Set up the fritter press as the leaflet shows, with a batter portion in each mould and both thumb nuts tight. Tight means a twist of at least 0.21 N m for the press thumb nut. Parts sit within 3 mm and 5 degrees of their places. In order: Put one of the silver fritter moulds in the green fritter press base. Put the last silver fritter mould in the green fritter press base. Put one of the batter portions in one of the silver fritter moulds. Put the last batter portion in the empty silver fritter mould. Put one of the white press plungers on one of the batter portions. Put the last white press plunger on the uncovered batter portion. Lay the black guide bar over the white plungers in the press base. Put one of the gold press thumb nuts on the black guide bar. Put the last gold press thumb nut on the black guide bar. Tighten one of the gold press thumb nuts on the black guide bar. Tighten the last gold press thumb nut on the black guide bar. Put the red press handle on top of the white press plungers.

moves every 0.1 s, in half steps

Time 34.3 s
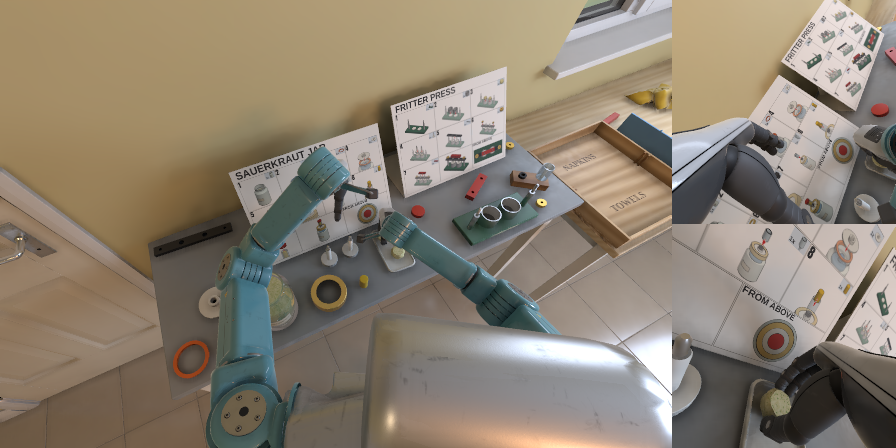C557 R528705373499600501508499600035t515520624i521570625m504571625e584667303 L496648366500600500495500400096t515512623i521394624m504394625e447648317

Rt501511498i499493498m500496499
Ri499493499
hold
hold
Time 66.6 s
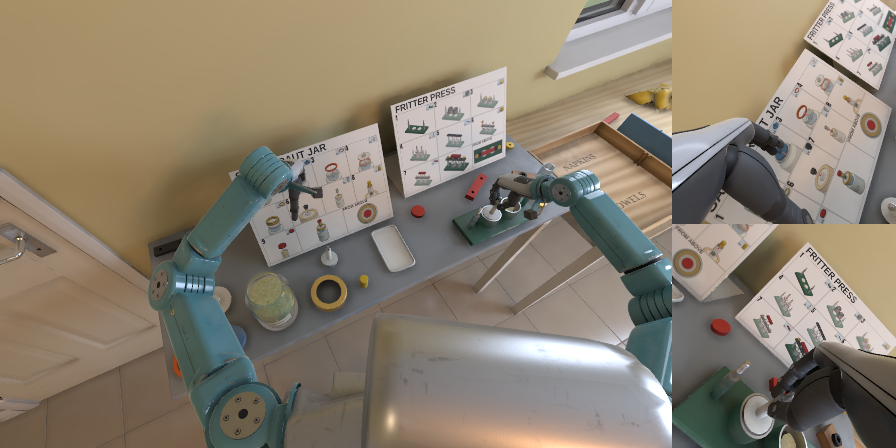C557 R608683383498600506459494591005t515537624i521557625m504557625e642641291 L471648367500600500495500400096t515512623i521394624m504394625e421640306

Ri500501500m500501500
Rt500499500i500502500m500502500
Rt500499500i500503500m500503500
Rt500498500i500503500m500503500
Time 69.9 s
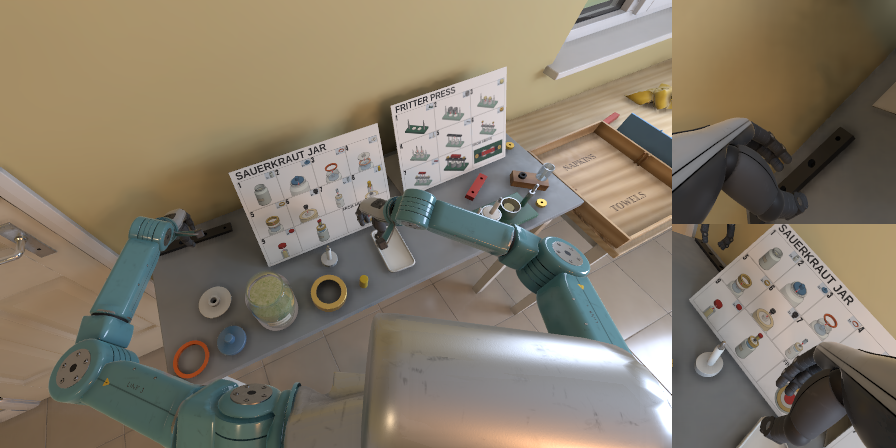C557 R513678360499600502441498580040t515519624i521574626m504574625e598642315 L386692367500600503535503406040t515481624i521426625m504426625e396639268

R395510473499492502500 L453546543501492503500
R396510475499492502500e413490502 L470536536
R399508477498494499500e416470502 L486528527502500501500
R418504480500494500500e432462501 L496514516
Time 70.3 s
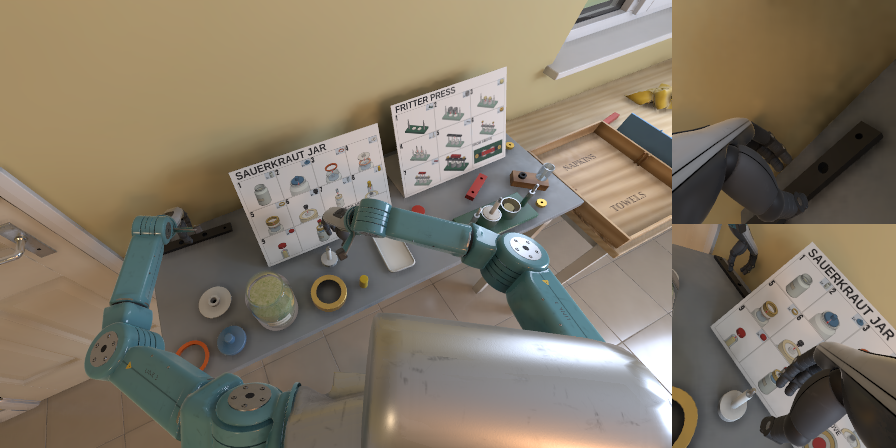C557 R492680355500600500436500577040t515519624i521574626m504574625e579639316 L380699373499600504537504407040t515481624i521426625m504426625e401646277

R445504485e455470499
R472502492e478484500
hold
hold
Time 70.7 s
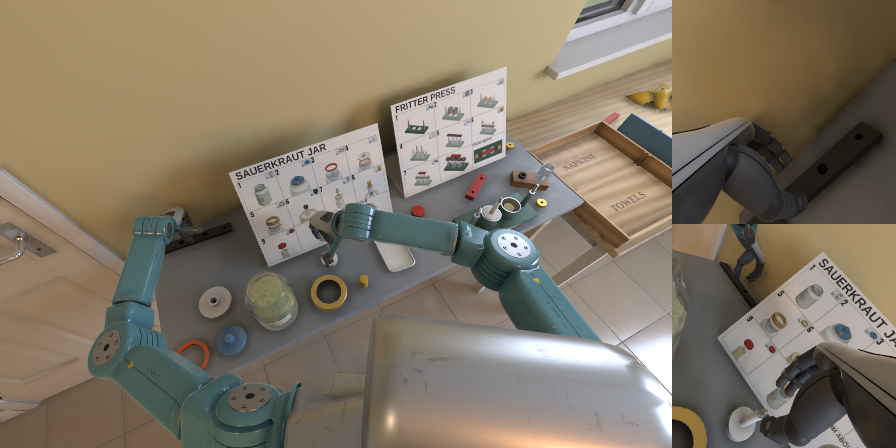C557 R486680354499600501436499577040t515519624i521574626m504574625e573635316 L381700374499600504537504407040t515481624i521426625m504426625e401646278

hold
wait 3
L497500501
hold
hold
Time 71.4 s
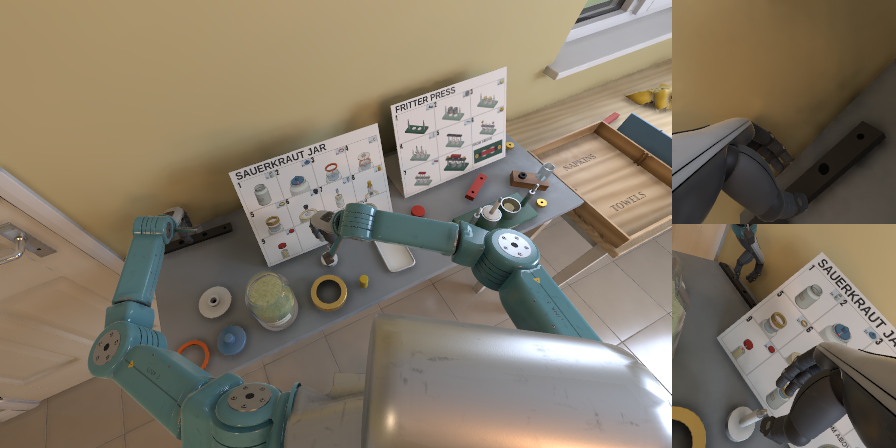C557 R486680354499600501436499577040t515519624i521574626m504574625e573635316 L380699374499600504537504407040t515481624i521426625m504426625e401646278

hold
R500516500498498499500e500498500
R502532501e498504499
R502542501
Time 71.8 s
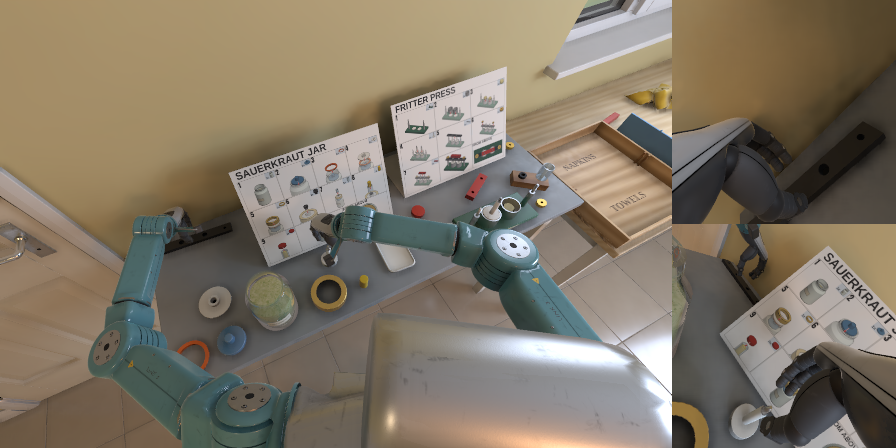C557 R486685354499600500435500576040t515519624i521574626m504574625e573636316 L380699374499600504537504407040t515481624i521426625m504426625e401646278

R503544499
R502542501
R499534502t500503500i500496500m500497500
R498528499t500505500i500494500m500495500
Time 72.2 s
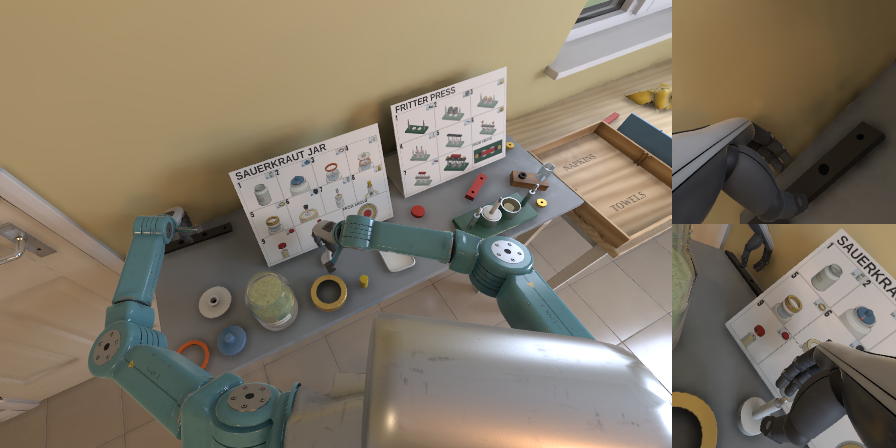C557 R487693354499600500435500576037t515521624i521572626m504573625e573640315 L380699374499600504537504407040t515481624i521426625m504426625e402646278

R500520500t500505500i500494500m500495500
R500510500t500504500i500494500m500495500
Rt500504500i500494500m500495500
Rt500504500i500494500m500495500
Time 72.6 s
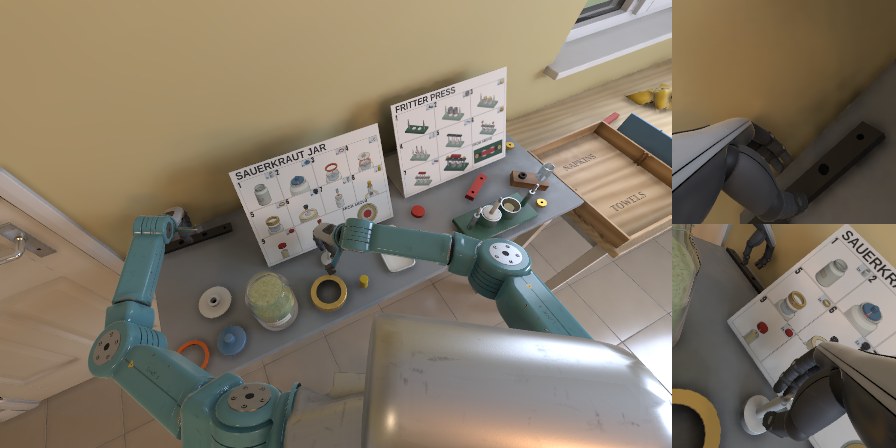C557 R487695354499600500435500576024t515526624i521564626m504566625e573642314 L380699374499600504537504407040t515481624i521426625m504426625e402646278

Rt500504500i500494500m500495500
Rt500504500i500494500m500495500
Rt500504500i500494500m500495500
Rt500504500i500493500m500494500
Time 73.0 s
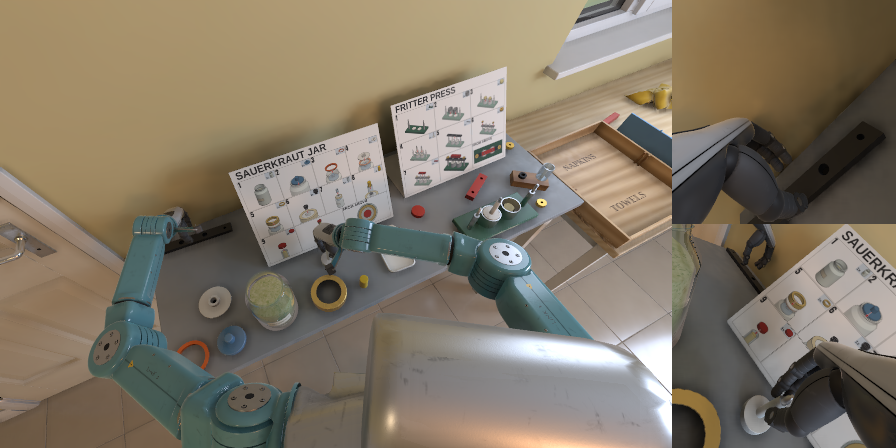C557 R486695354499600500435500576013t515531624i521557626m504560626e573642314 L380699374499600504537504407040t515481624i521426625m504426625e402646278

Rt500504500i500493500m500494500
Rt500505500m500494500
Rt500500499i499497499m500494500
R500498500t500504499i499494498m500498499
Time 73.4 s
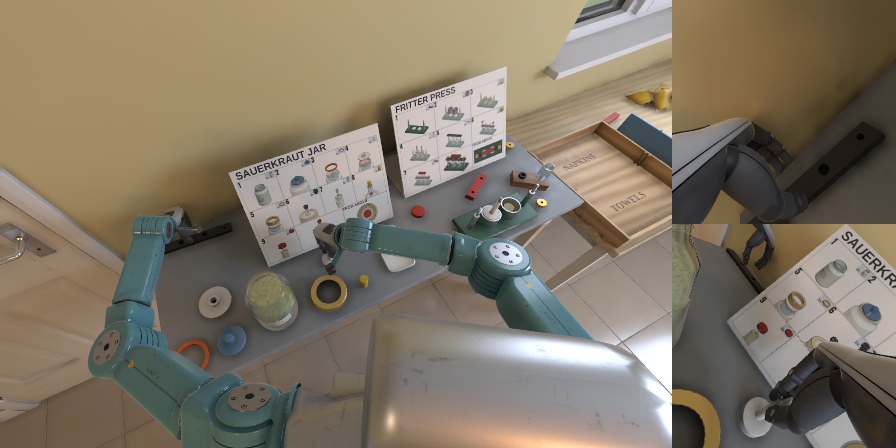C557 R486695354499600500435500576007t515531625i521551626m504554626e573642314 L380699374499600504537504407040t515481624i521426625m504426625e402646278

R499484502t501511497i499492497m501498498
R499466502t502519494i499491496m501498497
R499452502t502515496i500495498m500498498
R500446500i500498499m500496498
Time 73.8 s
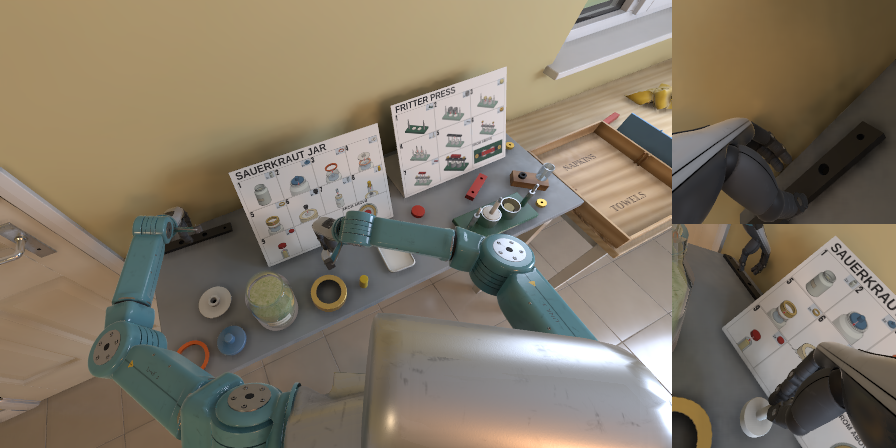C557 R486687354499600500435499576002t514534624i521545624m504556626e573639315 L380699374499600504537504407040t515481624i521426625m504426625e402646278

R500450500t503512497m500494498e501468507
R502464501i500501500m501493497
R502480501
hold
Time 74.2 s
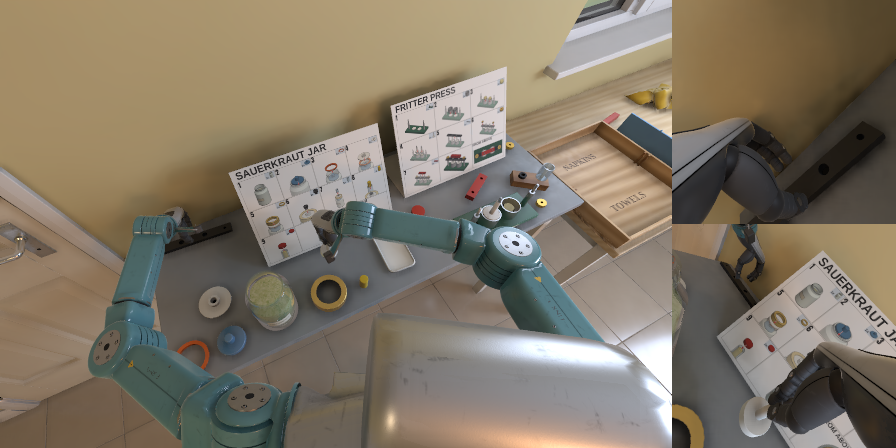C557 R487680354499600500435500576002t514535624i521545624m504557626e573634316 L380699374499600504537504407040t515481624i521426625m504426625e402646278

hold
hold
R499478497e498476504
R501450498501502498500e499452506
R508422502501504498500t503511496i500502500m500492496e503436506
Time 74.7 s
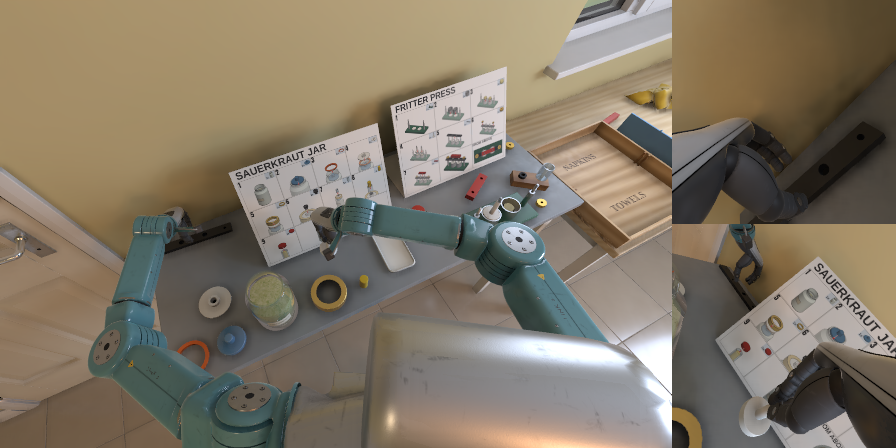C557 R487675354500600500435500576002t514535624i521545624m504557626e574629317 L380699374499600504537504407040t515481624i521426625m504426625e401646278

R518408505501506498500e512424504
R541406512500506500500t503512496i500501500e534430504 L500498500
R565422518500506500500m501492496e555446503
R587448527501506498500t503514496i500498500m501490496
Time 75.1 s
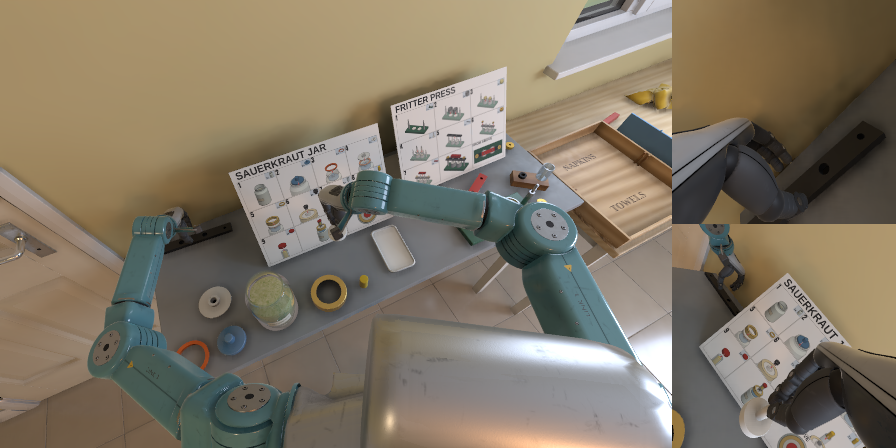C557 R495657356500600501439499579001t515535624i521546624m503556626e581615317 L380699374499600504537504407040t515481624i521426625m504426625e401646278

R600470529501506498500t502515495i500497499
R606488530499506497500m502490495
R609496529499504497500i499494498m502489495
R609498529500504500500t500514495
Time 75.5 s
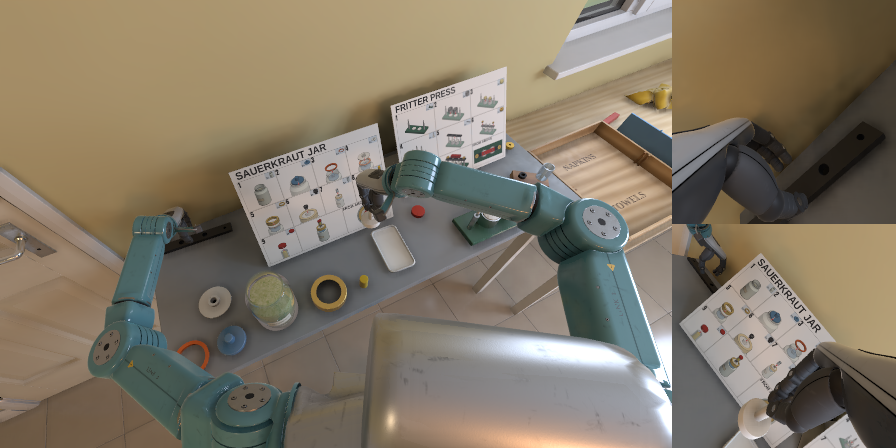C557 R517653363501600501442500581000t517536624i522547625m504556626e599615317 L380699374499600504537504407040t515481624i521426625m504426625e401646278

R608500526500504500500
R606500526501506498500t500515495m501488494
R603498526
R602500528499504497500
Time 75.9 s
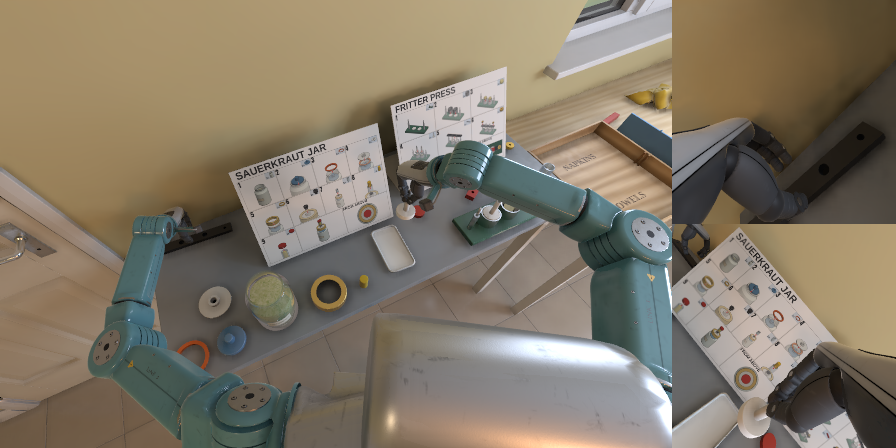C557 R540653368502600502445499583000t516536624i522546624m504556626e616617312 L380699374499600504537504407040t515481624i521426625m504426625e401646278

R604502529499506497500i499497499
R608500531501506498500
R608496531501506498500
R610496532
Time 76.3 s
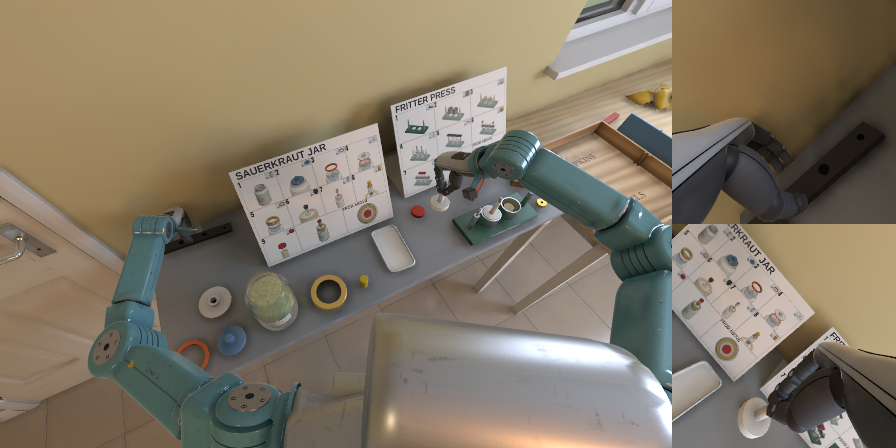C557 R563653375503600502448499585000t516536624i521547624m504556626e628619306 L380699374499600504537504407040t515481624i521426625m504426625e401646278

R607500533500504500500e542500470
R610500532501506498500
R611496530501506498500
R607498528501506498500
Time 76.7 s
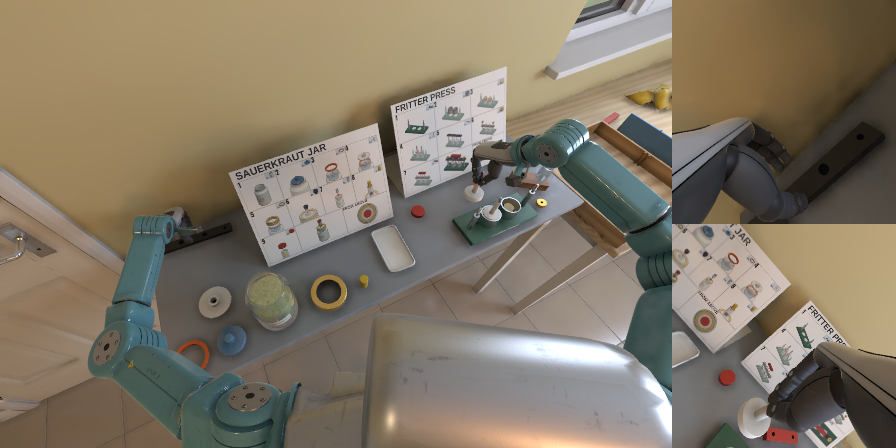C557 R586652381503600503451499587000t516536624i521547624m504556626e635620301 L380699374499600504537504407040t515481624i521426625m504426625e401646278

R603502526
R605506527503504499500
R605516527503506499500
R597538525501508498500
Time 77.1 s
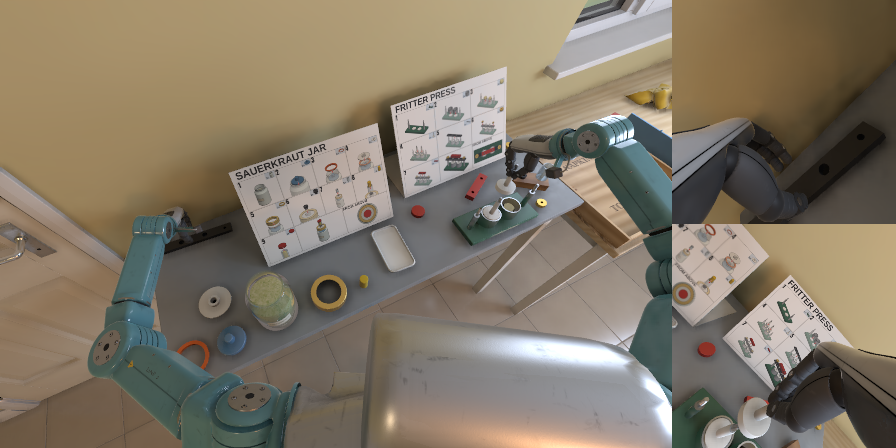C557 R609654387504600504454498589000t516536624i521547624m504556626e639622298 L380699374499600504537504407040t515481624i521426625m504426625e401646278

R583558523501506498500e504518493
R560578515501506498500
R541586508501506498500t499515495
R521576504503504499500
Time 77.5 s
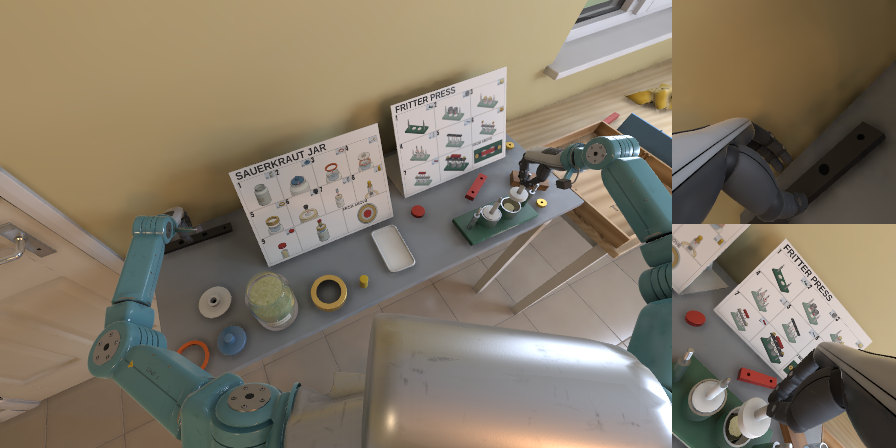C557 R623670390505600503458499591000t516536624i521547624m504556626e639627297 L380699374499600504537504407040t515481624i521426625m504426625e401646278

R508554502503504499500
R500528500501502498500
hold
hold
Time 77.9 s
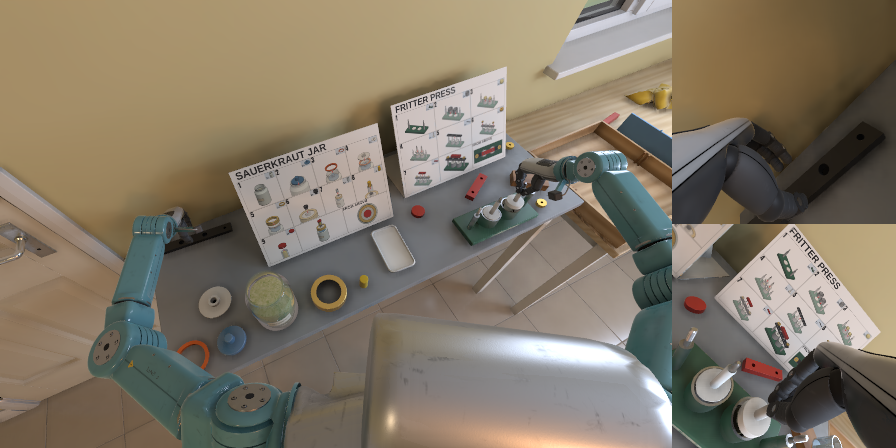C557 R624677391505600504459498591000t516536624i521547624m504556626e639631297 L380699374499600504537504407040t515481624i521426625m504426625e401646278

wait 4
R500498500
hold
hold
hold
R501508498505500503500
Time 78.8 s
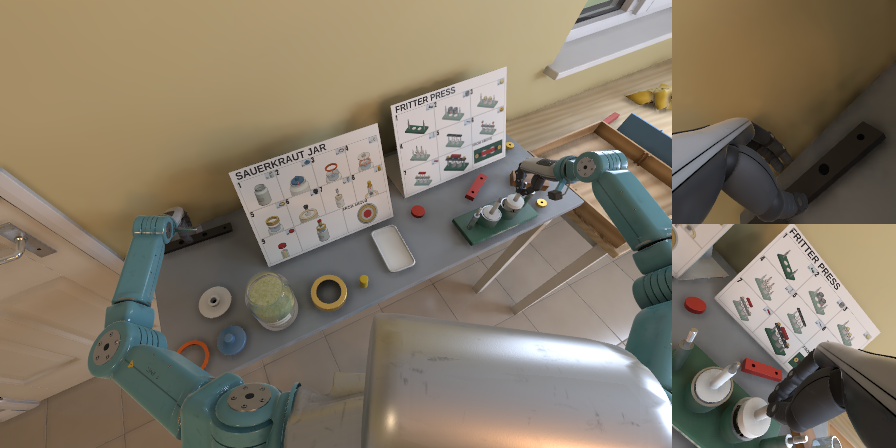C557 R624677391505600504459498591000t516536624i521547624m504556626e639631297 L380699374499600504537504407040t515481624i521426625m504426625e401646278

R499516497512500504500
R499520497510500503500
R499520497
R498520499
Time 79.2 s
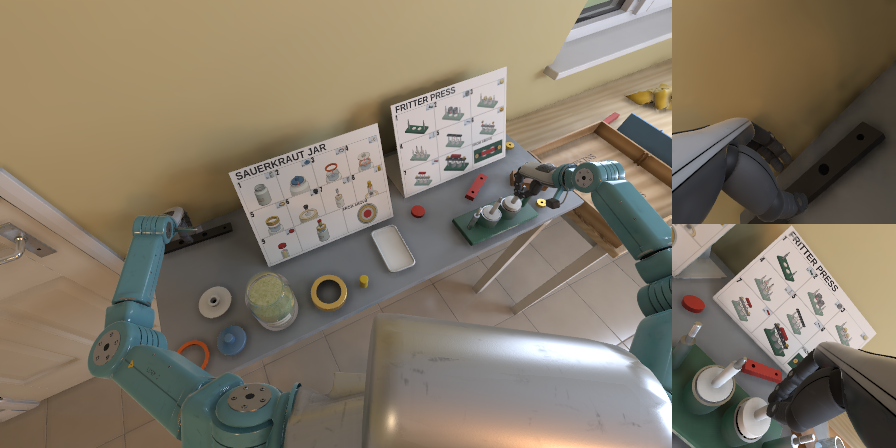C557 R623680390504599510459492591000t516536624i521547624m504556626e642634294 L380699374499600504537504407040t515481624i521426625m504426625e401646278

R499518502
R499510502t498515495m501487493
hold
hold
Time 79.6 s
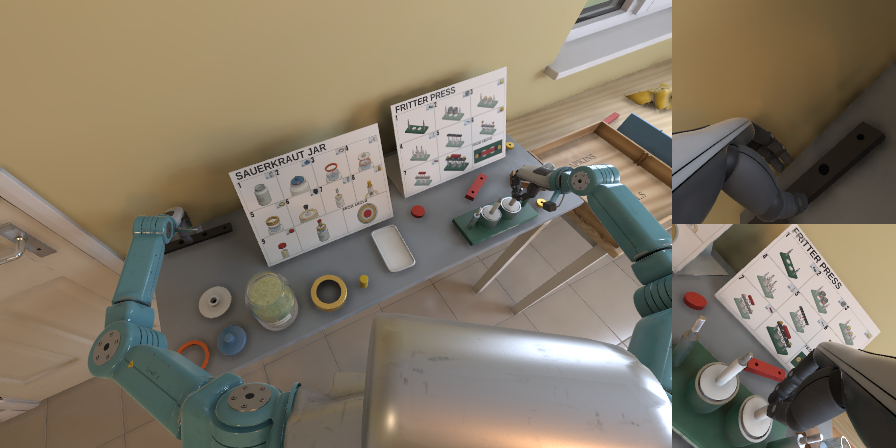C557 R623683391504599510459492591001t515536624i521546624m505557627e641635294 L380699374499600504537504407040t515481624i521426625m504426625e401646278

Rt499512496i499498499m500490495
Rt500504499i500499500m499496499
Rt501500500i500501500m499500500
Rt501499500i500502501m500501500
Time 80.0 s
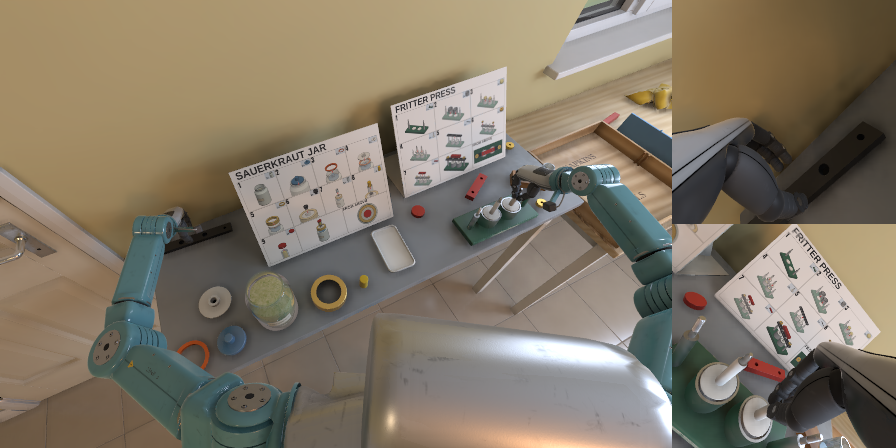C557 R623683391504599510459492591002t515535624i521547624m504558627e641635294 L380699374499600504537504407040t515481624i521426625m504426625e401646278

Rt500498500i500502501m501501499
Rt500498500i500503501m501502499
Rt500494500i500508501m501505499
Rt500490500i500522500m500510499
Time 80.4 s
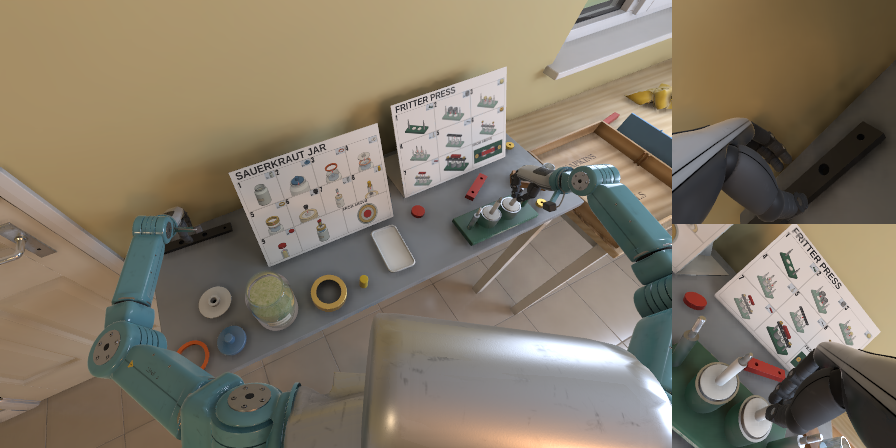C557 R623683391504599510459492591008t515532624i521549625m505561626e641635294 L380699374499600504537504407040t515481624i521426625m504426625e401646278

Rt500487500i500524500m499511499
Rt500492500i500516499
Rt500497500
Rt500501500i500501500m500501500
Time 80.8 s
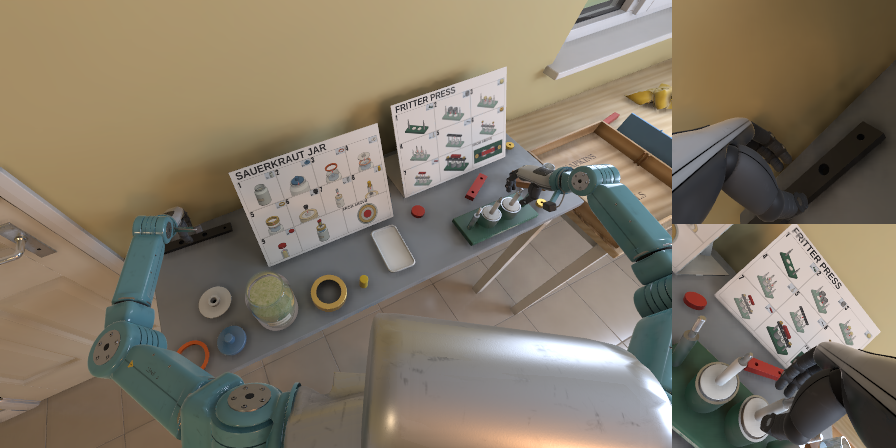C557 R623683391504599510459492591035t515522624i521571626m504572625e641635294 L380699374499600504537504407040t515481624i521426625m504426625e401646278

hold
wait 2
L504516500
L506530501
L504534500
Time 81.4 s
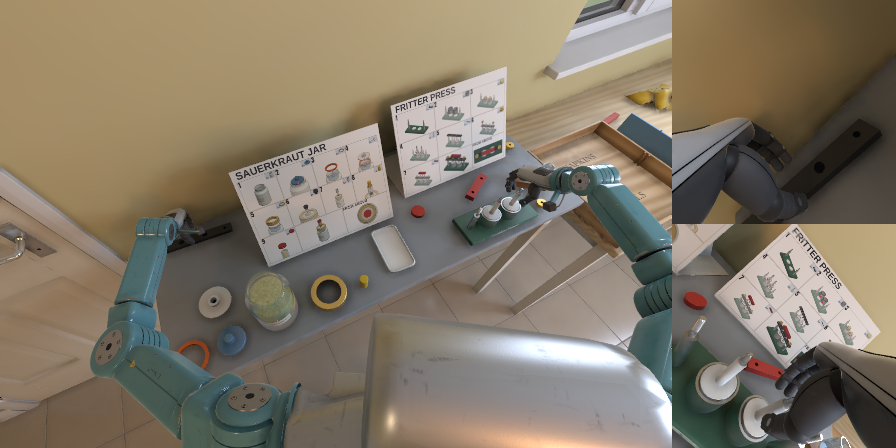C557 R623683391504599510459492591034t515522624i521571626m504572625e641635294 L381702374499600504537504407040t515481624i521426625m504426625e402648278

L503530499
L500528500
L499522502
L502514501
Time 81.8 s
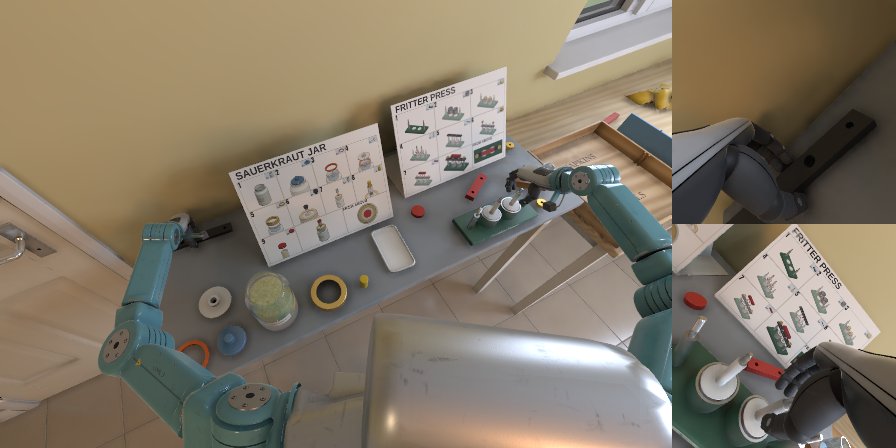C557 R623683391504599510459492591034t515522624i521571626m504572625e641635294 L381707374499600504537505407040t515481624i521426625m504426625e403650279

hold
Lt501494500i500506500m500505500
Lt501489500i500511500m500511500
Lt501488500i500512500m500512500
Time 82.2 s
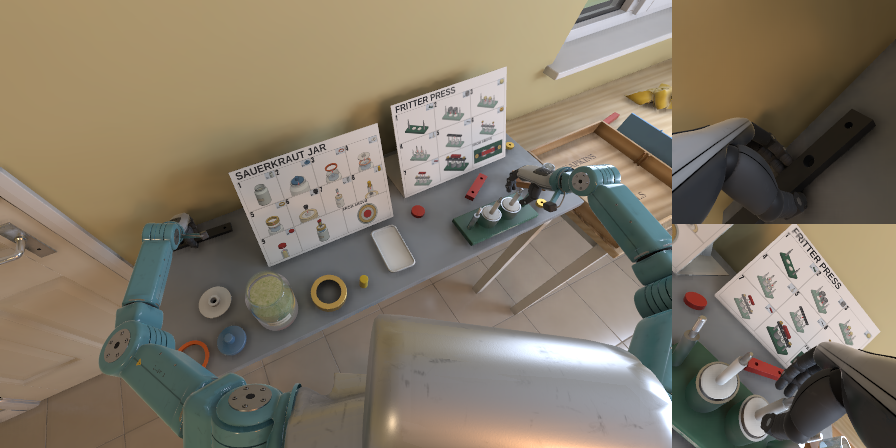C557 R623683390504599510459492591034t515522624i521571626m504572625e641635294 L381707374499600504537504407034t514480625i521431626m504431625e403650279

Lt501487500i500502500m500505500
L499512502t501497499i500501499m500500499
Lt502486496i500508497m500503498
Lt503475492i499516495m500508497
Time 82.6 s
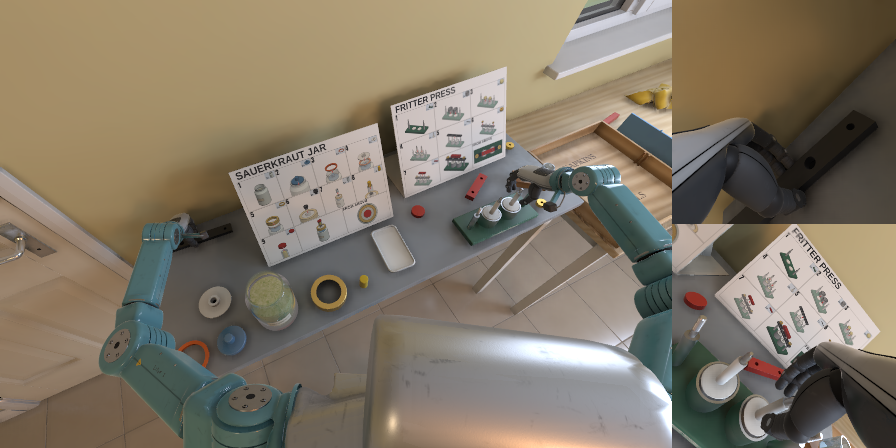C557 R623683390504599510459492591034t515522624i521571626m504572625e641635294 L381707374499600504537504407027t514477625i521436625m504435625e403650279

Lt504467488i499519493m500510496
hold
Li499519493m501510496
L501510503
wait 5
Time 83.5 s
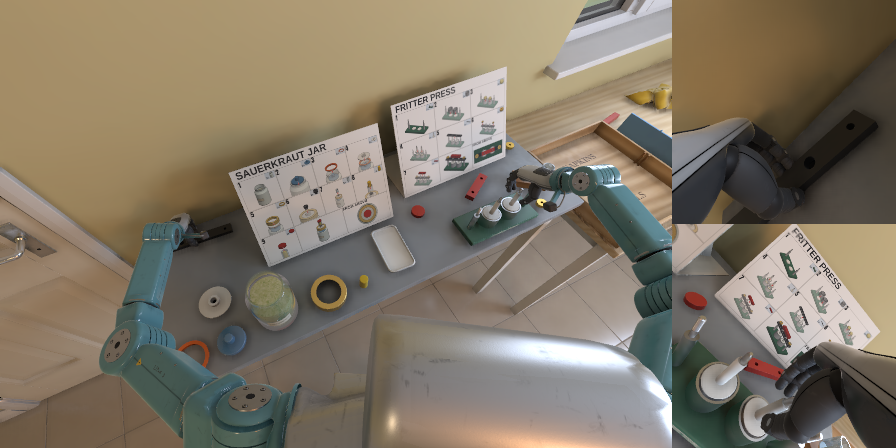C557 R623683390504599510459492591034t515522624i521571626m504572625e641635294 L381707374499600504537504407024t514475624i521437625m505436625e403650279

R497480501 L501490503
R497458501 L500466500
R498440499 L499432493502510501500
R501436498e504468500 L501412480501522503500
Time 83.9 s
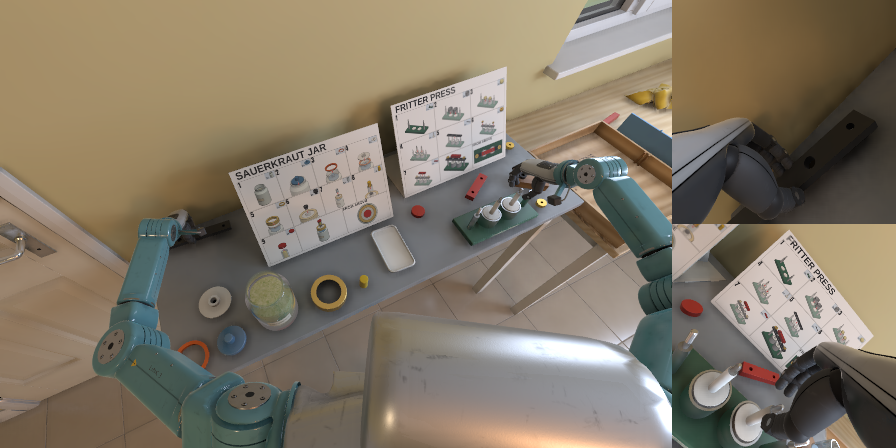C557 R623675391504599510459492591034t515522624i521571626m504572625e642632294 L382701374499600504535504406024t514475624i521436625m505436625e401647277

R503442499e503470499 L499404470499528502500
R501456498e502478501 L500404466500532500500
R500474500 L498400465500532500500
L497400462499532502500
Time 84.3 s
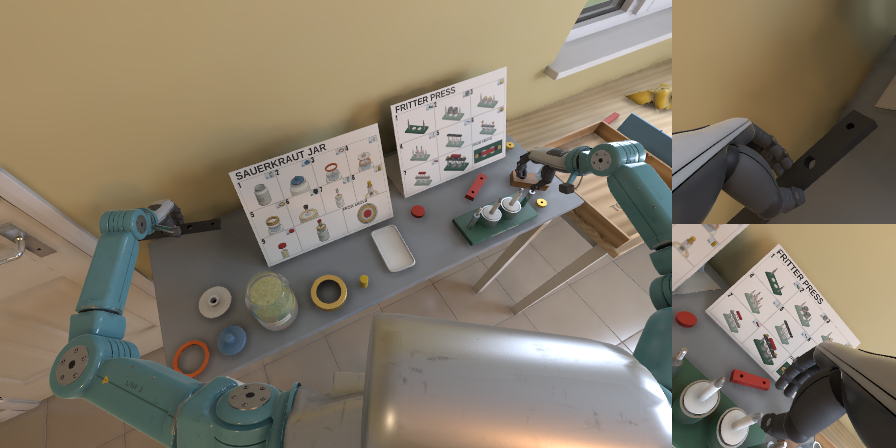C557 R623666390504599510459492591034t515522624i521571626m504572625e642627294 L381681367498600505514505401024t514475624i521436625m505436625e396636270

L498402465497532501500
L499410468498528499500
L499430475500522500500
L499450484500516500500
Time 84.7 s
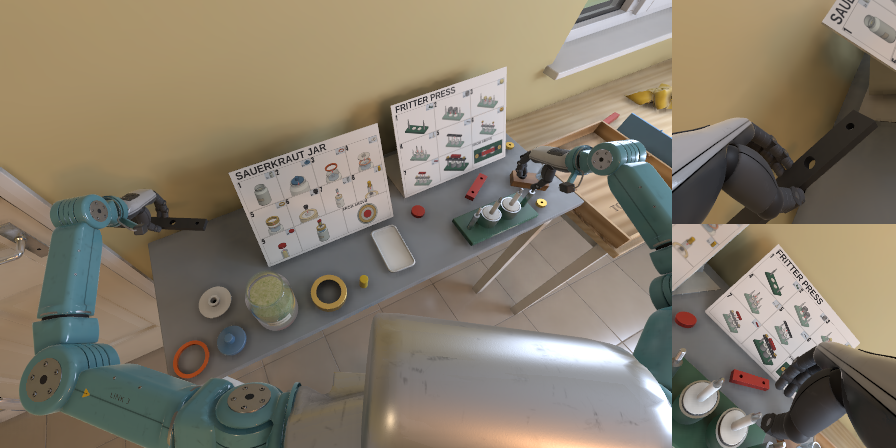C557 R623665390504599510459492591034t515522624i521571626m504572625e642627294 L381662360498600504494504400024t514475624i521436625m505436625e394629266

L502472492
hold
hold
hold
B500499501
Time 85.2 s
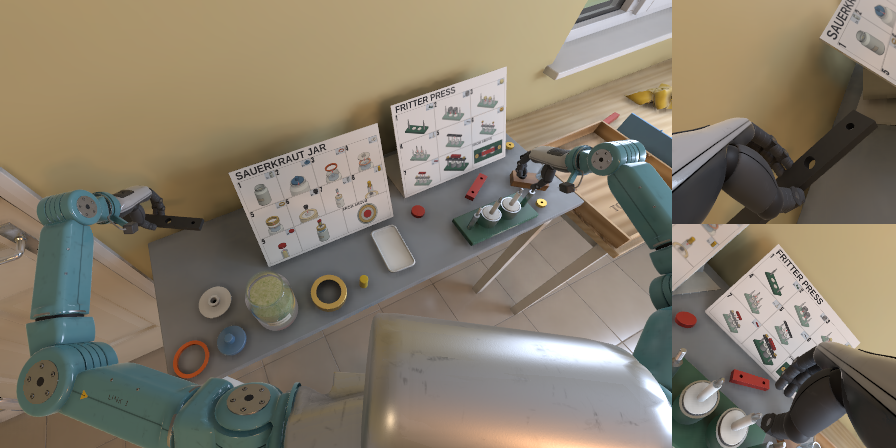C557 R623666390504599510459492591034t515522624i521571626m504572625e642627294 L381659359498600504490504401024t514475624i521436625m505436625e394629266

L500500500500502500500 B501494503
B503487506
B504479509
B506473513
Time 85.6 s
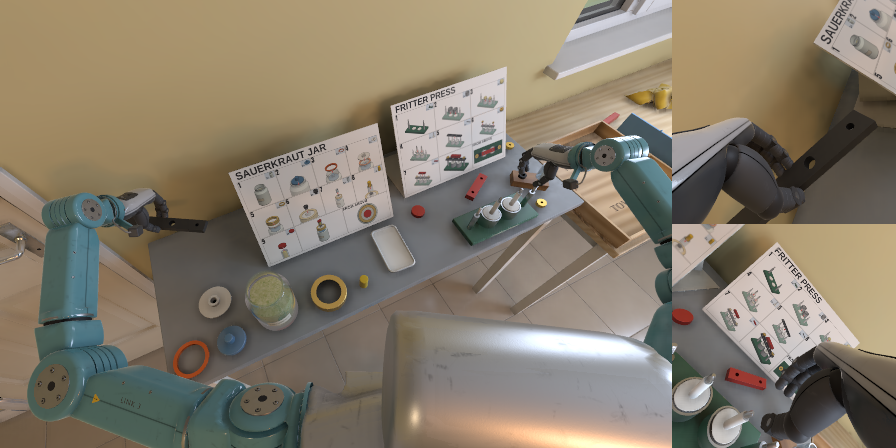C557 R626666394504599510457492590034t515522624i521571626m504572625e646627297 L385659357498600504492504400024t514475624i521436625m505436625e398629265

B507466516
B509460518
B510455520
L502498501 B511450523
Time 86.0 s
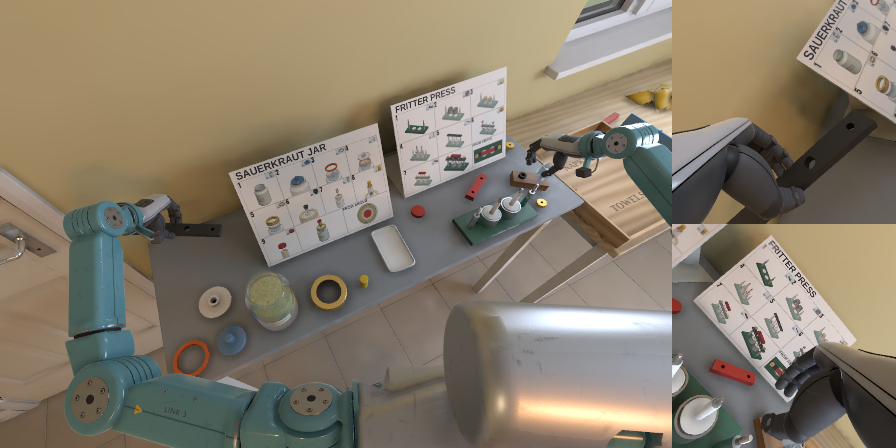C557 R635666402503599510452492588034t515522624i521571626m504572625e660627306 L396659352498600504498504400024t514475624i521436625m505436625e414629261

B512446526
B513442528
B514438529
B515435530
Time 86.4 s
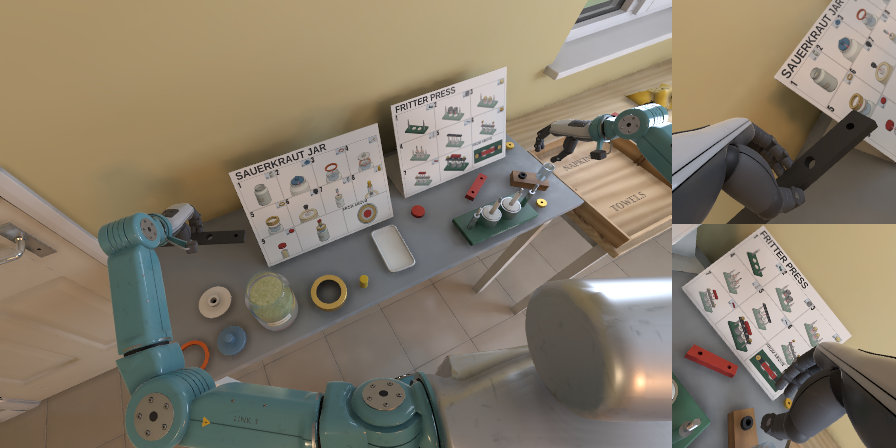C557 R646665416502599511445492583034t515522624i521571626m504572625e678627322 L412659345498600504506504400024t514475624i521436625m505436625e437629256

B515432531
B515431532
B516431532
B516431532
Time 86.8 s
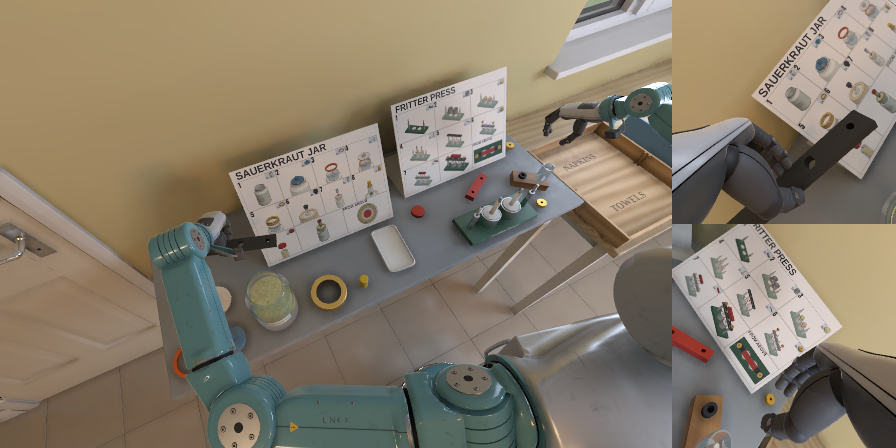C557 R658665433501599511437492577034t515522624i521571626m504572625e699627342 L432659340497600504516504401024t514475624i521436625m505436625e465629253

B516431532
B516432532
B515434531
B514437529
